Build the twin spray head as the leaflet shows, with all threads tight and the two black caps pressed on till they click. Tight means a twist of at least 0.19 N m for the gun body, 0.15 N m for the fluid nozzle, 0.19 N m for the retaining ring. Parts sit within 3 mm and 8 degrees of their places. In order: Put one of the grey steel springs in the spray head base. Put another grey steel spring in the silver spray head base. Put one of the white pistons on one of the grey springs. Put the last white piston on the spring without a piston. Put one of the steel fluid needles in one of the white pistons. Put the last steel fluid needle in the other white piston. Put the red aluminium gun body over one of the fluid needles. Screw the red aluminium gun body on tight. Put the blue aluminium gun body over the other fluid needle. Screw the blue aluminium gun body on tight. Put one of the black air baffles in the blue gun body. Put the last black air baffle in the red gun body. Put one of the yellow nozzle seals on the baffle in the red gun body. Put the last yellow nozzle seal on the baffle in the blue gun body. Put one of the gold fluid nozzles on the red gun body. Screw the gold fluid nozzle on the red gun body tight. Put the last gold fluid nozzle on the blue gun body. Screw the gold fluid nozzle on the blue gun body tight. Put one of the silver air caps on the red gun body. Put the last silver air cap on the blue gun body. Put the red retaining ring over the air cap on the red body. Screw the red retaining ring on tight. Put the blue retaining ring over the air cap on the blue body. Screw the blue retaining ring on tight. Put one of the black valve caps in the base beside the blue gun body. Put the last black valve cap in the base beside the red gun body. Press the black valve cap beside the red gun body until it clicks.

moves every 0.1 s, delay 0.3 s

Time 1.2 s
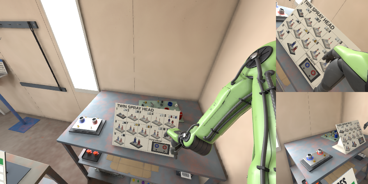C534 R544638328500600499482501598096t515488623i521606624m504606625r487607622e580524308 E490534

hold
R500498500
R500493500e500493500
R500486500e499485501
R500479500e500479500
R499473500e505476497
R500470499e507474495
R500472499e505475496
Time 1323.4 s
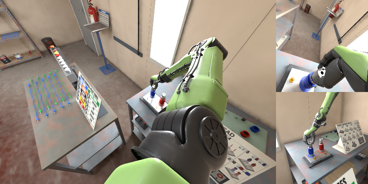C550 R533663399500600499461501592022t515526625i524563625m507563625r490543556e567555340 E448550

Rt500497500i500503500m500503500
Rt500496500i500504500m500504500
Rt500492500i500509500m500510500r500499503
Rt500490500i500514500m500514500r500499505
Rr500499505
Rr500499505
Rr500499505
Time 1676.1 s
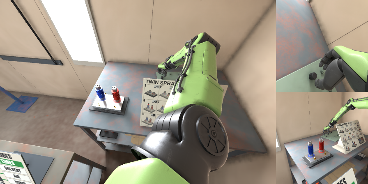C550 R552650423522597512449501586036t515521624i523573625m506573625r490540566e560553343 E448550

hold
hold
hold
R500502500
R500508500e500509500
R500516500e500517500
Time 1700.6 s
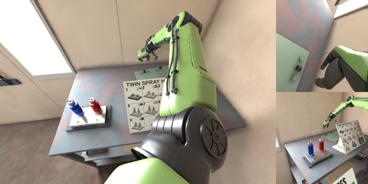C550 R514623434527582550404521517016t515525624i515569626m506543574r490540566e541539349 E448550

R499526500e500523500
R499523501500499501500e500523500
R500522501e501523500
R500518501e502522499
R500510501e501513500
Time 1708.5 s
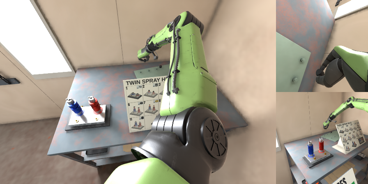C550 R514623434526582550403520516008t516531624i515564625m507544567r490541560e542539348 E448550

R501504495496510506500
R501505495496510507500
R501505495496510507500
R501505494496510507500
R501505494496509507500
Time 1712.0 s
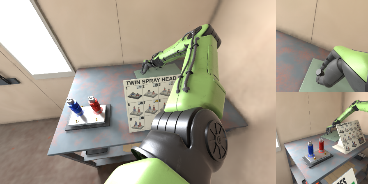C550 R510638416465594497481496598008t516531624i515564625m507544567r490541560e558546344 E448550

R498502496496510508500
R498502496496509508500
R499502497496508507500
R499501498497507506500
R499501498497505504500
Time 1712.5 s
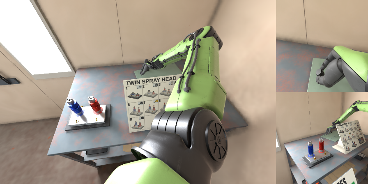C550 R509639414452588497499503600008t516531624i515564625m507544567r490541560e560548343 E448550

R499501498498504503500
hold
hold
hold
R500502500
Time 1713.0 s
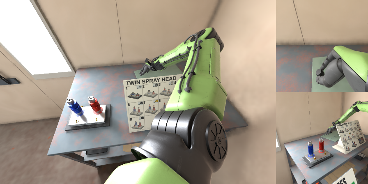C550 R508639413444583498509509599008t516531624i515564625m507544567r490541560e561549343 E448550

R500508500e501509500
R500515500e501515500
R500517500e500517500
R500512500e500512500
hold
hold
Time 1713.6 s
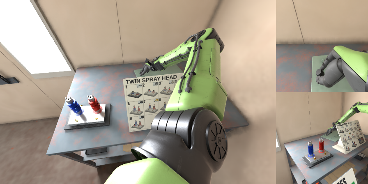C550 R508640413444583498509508599008t516531624i515564625m507544567r490541560e562549343 E448550

hold
hold
hold
R500501500
R499505500e500506500
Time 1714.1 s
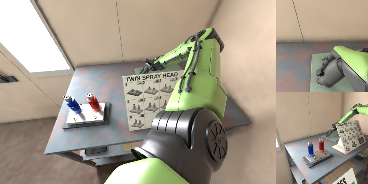C550 R508639413444583498509508599008t516531624i515564625m507544567r490541560e562549343 E448550

R499510500e500511500
R500510500e500511500
hold
hold
hold
hold
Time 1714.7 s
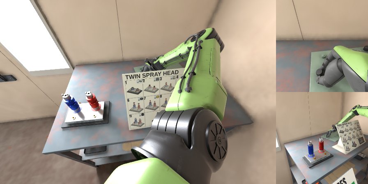C550 R508639413444583498509508599008t516531624i515563625m507544567r490541560e561549343 E448550

Rt500502500i500498500
Rt500501500i500499500
Rt500499500i500501500
Rt500497500i500503500
Rt500496500i500505500
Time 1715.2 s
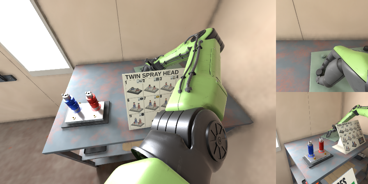C550 R508639413444583498509508599009t516530624i515564625m507544567r490541560e562549343 E448550

Rt500494500i500507500m500500501r500500501
Rt500495500i499508501m500499503r500499503
Ri499508501m500498504r500499504
Rt500498500i499508501m500499505r500499504
Ri499508501m500500502r500500503
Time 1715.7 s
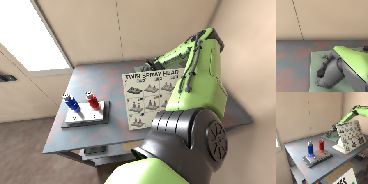C550 R508639413444583498509508599016t515525624i516568624m507544568r490541561e562549343 E448550

Rm500501502
Ri499506501
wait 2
R500500500
R500494500e500493500
R500486500i499504500e500485500
R500478500i500498500e500479500
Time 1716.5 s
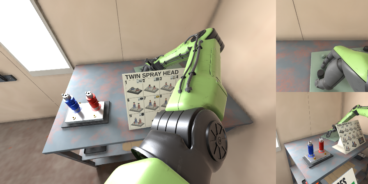C550 R508639413444583498509508599021t515522624i515573625m507544574r490540566e562549343 E448550

R500477499i501495499e500478500
R500483499e500483500
R500492500i500497500
hold
hold
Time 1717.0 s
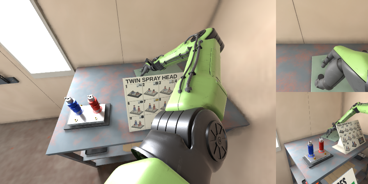C550 R508639413444583498509508599023t515522624i515576626m507544574r490540566e562548343 E448550

hold
R499499499
Ri500498500
R499500499501499499500t500501500
R500500500501497498500i500499500
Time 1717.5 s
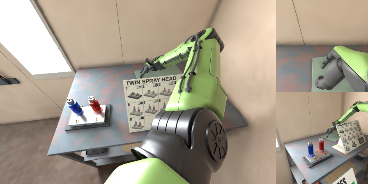C550 R508639413444583498508508599021t515522624i515572626m507544574r490540566e562549343 E448550

R500500499502495496500
R499500499503494495500
R498500498503493494500
R498500499504491493500
R498500499504491492500
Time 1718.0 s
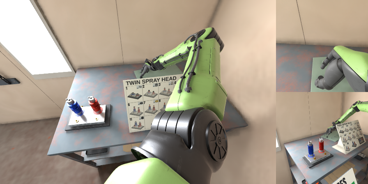C550 R508640413448585497504506600020t515522624i515571626m507544574r490540566e561549343 E448550

R498501499504491492500
R499501499504491493500
R499501499504490493500
R499500499504490493500
R499500499504491492500
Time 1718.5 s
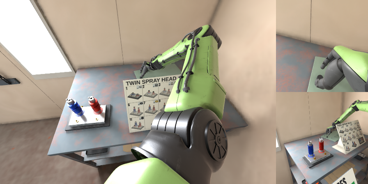C550 R508640412460592496489500599020t515522624i515571626m507544574r490540566e559547344 E448550

R499500499504491493500
R498500498504491493500
R499501499504491493500
R499501499504491492500
R499500499504491492500
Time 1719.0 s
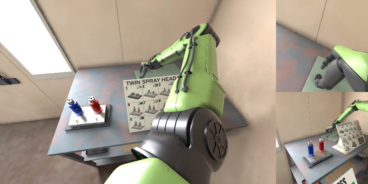C550 R508641412472596497472495596020t515522624i515571626m507544574r490540566e557546345 E448550

R499500499504491493500
R499500499504490493500
R499500500504490493500
R498500501504490493500
R498500500504491493500
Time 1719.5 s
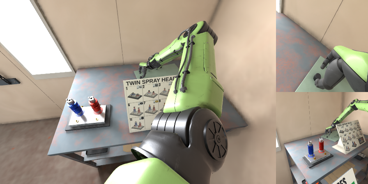C550 R508641412485599501455493589020t515522624i515571626m507544574r490540566e555544345 E448550

R499500500504491493500
R499500500504491493500
R499500500504490493500
R499500500504490493500
R499500500504490493500
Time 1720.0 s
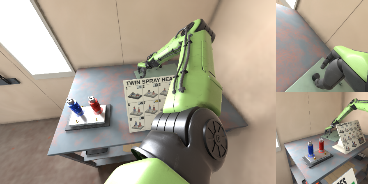C550 R508641412498600507440493579020t515522624i515571626m507544574r490540566e552543346 E448550

R499500500504491493500
R499500500504491493500
R499500500504491493500
R498500500503491494500
R498500500503492495500
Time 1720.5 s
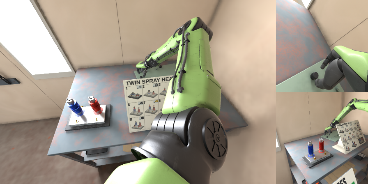C550 R508642412508599515426496567020t515522624i515571626m507544574r490540566e550542347 E448550

R499500500502494496500
R499500500501496497500
hold
hold
hold
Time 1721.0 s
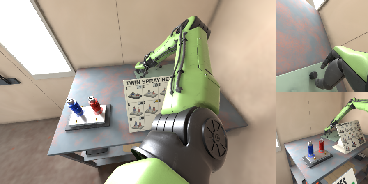C550 R507642413515597521418500557020t515522624i515571626m507544574r490540566e548542347 E448550

hold
hold
R499500500
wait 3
R500502499
R500508499e502509500
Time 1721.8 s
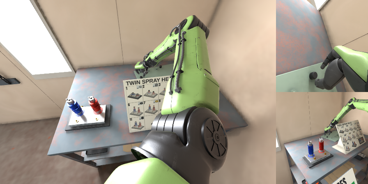C550 R507642413516596522417501556020t515522624i515571626m507544574r490540566e547541348 E448550

R500516500e501516500
R499519501e500520500
R499516501e500517500
hold
R500501499
hold
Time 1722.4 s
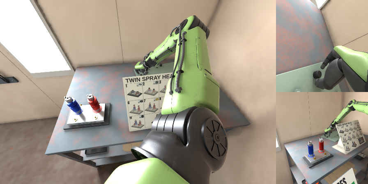C550 R507642413516596522417501556020t515522624i515571626m507544574r490540566e547541347 E448550

hold
hold
Rt500504500i500494500
hold
Rt499504500i500493500
R500500500t499504500i500495500
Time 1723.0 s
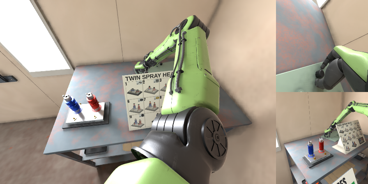C550 R507641413516596522417501556020t515522624i515571626m507544574r490540566e547541347 E448550

Rt500504500
Rt500504500
Rt501503499i501493498
Rt501505498i502491497m500500497r500500497
hold
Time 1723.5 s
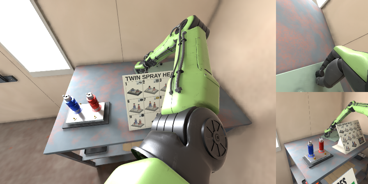C550 R507641413516596522417501556010t515528624i515564626m507544574r490540566e547541347 E448550

Rt500505499i501495499m500500497r500500497
Rm500500497r500500497
Rr500501498
hold
hold
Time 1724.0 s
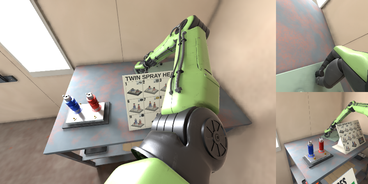C550 R507641413516596522417501556009t515528624i516561625m507544571r490540563e547541347 E448550

R500498500
R500492500e501493500
R500487500e501487500
R500485499e501486500
R500491499
hold
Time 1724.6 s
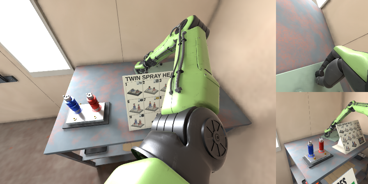C550 R507641413516596522417501556009t515528624i516561626m507544569r490541561e547541347 E448550

hold
hold
hold
hold
R500497500
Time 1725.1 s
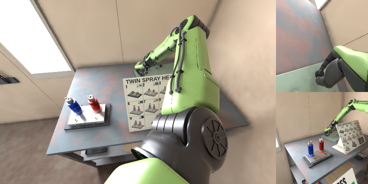C550 R507641413515596522417501556009t515528624i516561626m507544569r490541561e547541347 E448550

R500494500e501494500
R500489499e501489500
R500484499e501485500
R500479499e501480500
R500475499e502478499
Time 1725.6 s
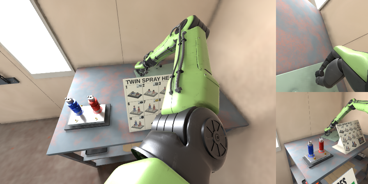C550 R507641413516596522417501556009t515528624i516561626m507544569r490541561e547541347 E448550

R500471499e504476499
R500471499e504477499
R500472499e503477499
R500474499e501477500
R500474499e501477500
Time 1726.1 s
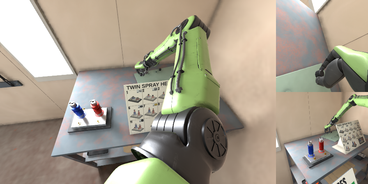C550 R507641413515596522417500555009t515528624i516561626m507544569r490541561e548541347 E448550

R501474499e501477500
R501474498e501477500
R501474498e501477500
R500474498e501477500
R500475498e500477500
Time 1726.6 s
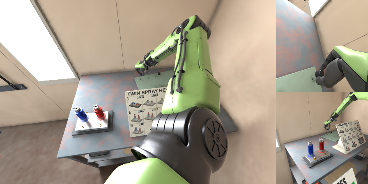C550 R507640413514597522417500555009t515528624i516561626m507544569r490541561e548541347 E448550

R500475498e500477500
R501474499e501477500
R501474499e501477500
R500474498e501477500
R500475498e501477500
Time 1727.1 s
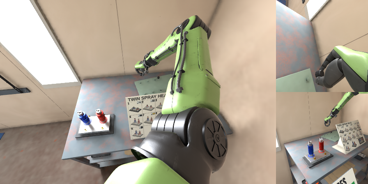C550 R507641413514597522417500555009t515528624i516561626m507544569r490541561e548541347 E448550

R500474498e501477500
R500474499e501477500
R500474499e501477500
R501476499e500477500
R501479498e498477501
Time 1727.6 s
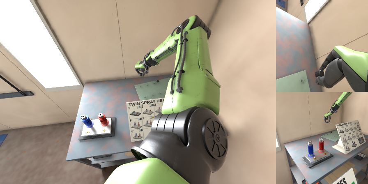C550 R507640413514597522417500555009t515528624i516561626m507544569r490541561e548541347 E448550

R500484499e497481501
R499490499e498488501
hold
R500499500
Rt501505499i500496499
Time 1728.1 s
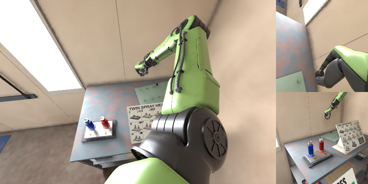C550 R507641413515596522417501556009t515528624i516561626m507544569r490541561e547541347 E448550

hold
hold
B497500500
B485500500
B471500500
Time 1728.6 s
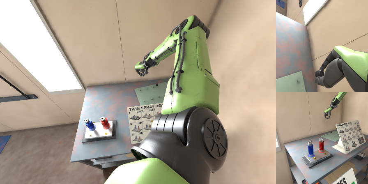C550 R507641413515596522417501556009t516529624i516561626m507544569r490541561e547541347 E448550

R503498497501500500500 B463500500
B468500500
B481500500
B494500505
B501500516
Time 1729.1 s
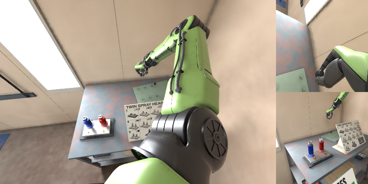C551 R507642413516596522417501556009t516529624i515561626m507544569r490541561e548541347 E448550

R493503505 B502500530
R497499500 B501500543
B500500554
B499500564
B500500572
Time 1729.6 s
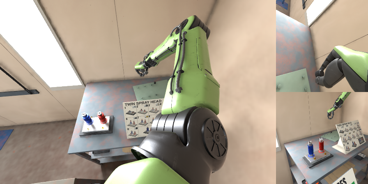C551 R507642412516596522417501556009t516529624i515561626m507544569r490541561e549541346 E448550

R497501501 B500500577
B500500580
B500500579
B500500577
R500498498 B500500572
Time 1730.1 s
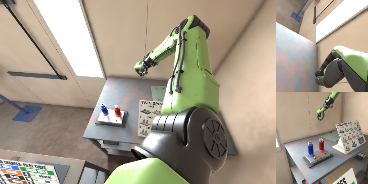C550 R506641413515596522417500556009t516529624i515561626m507544569r490541561e547541347 E448550

B500500565
B500500555
R502500500t499505499 B500500544
B500500531
R503499499 B500500518
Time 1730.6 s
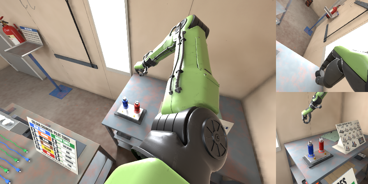C550 R506641413516596522417501556009t516529624i515561626m507544569r490541561e547541348 E448550

hold
R502500500
hold
hold
R499500500
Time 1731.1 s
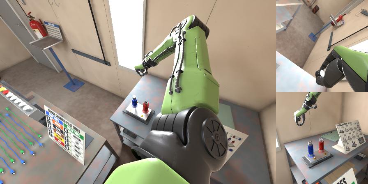C550 R507642413516596522417501556009t515529624i515562626m507544569r490541561e547541348 E448550

hold
hold
hold
R497501496
R494503492500499500500
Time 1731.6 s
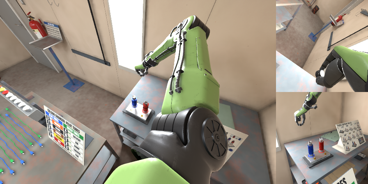C550 R507642413516596522417501556009t515529624i515562626m507544569r490541561e547541347 E448550

R490504486500498500500
R487505482500497500500
R484505477500497500500
R482505474500496500500
R482505472499496500500
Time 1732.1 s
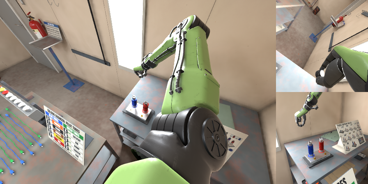C550 R504643409515596522416501554009t515529624i515562626m507544569r490541561e547541347 E448550

R483504471499496500500
R484503470500496500500
R484502470500496500500
R486501470499496500500
R487500470499496501500
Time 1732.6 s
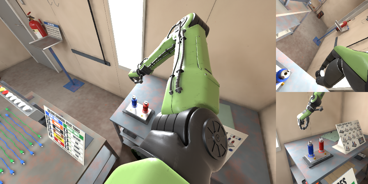C550 R495646395514596523413501549009t515529624i515562626m507544569r490541561e546540347 E448550

R489500469500496501500
R490499469500496500500
R490498472500497500500
R491497476500497500500
R493497482
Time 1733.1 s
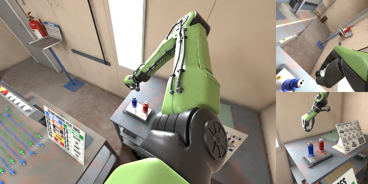C550 R489646379512596524409501542009t515529624i515562626m507544569r490541561e546539347 E448550

R496498487500498500500
R498499493
hold
hold
hold
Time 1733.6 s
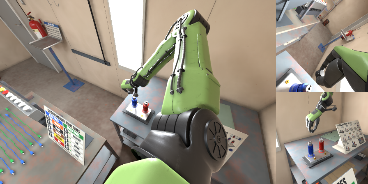C550 R485645369511596525408501538009t515529624i515562626m507544569r490541561e546538347 E448550

R500501500
R500505500e501506500
R500511500e501512500
R500517500e501518500
R499522500e498520501
R499527500e495521501
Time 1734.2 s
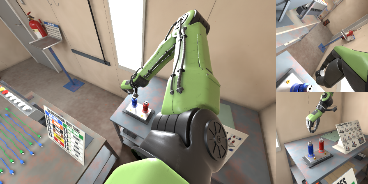C550 R485645369511596524408501538009t515529624i515562626m507544569r490541561e546537347 E448550

R499530499e492522502
R499528499e495522501
R499525500e499523500
R499525500e499523500
R499525500e499523500
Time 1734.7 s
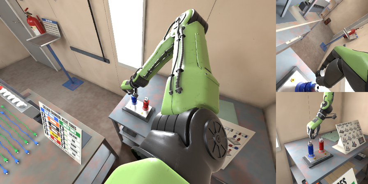C550 R485646369513596523408503538009t515529624i515562626m507544569r490541561e544536348 E448550

R498525500e500523500
R498526500e499523500
R499525500e500523500
R499526500e500523500
R499526499e500523500
